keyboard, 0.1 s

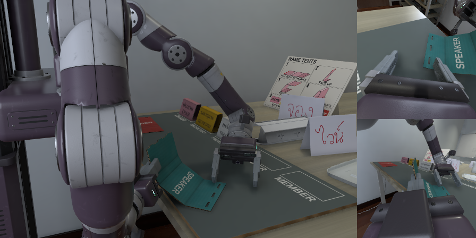R -58 308 694, 32 -18 93, 89 -28 -36, 2. L 146 368 753, -21 51 -83, -96 2 26, 94. Base. Camera 400, 0 27 96, 100 0 0

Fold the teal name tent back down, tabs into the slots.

R> d5 r4 s1 i2 j3 x2
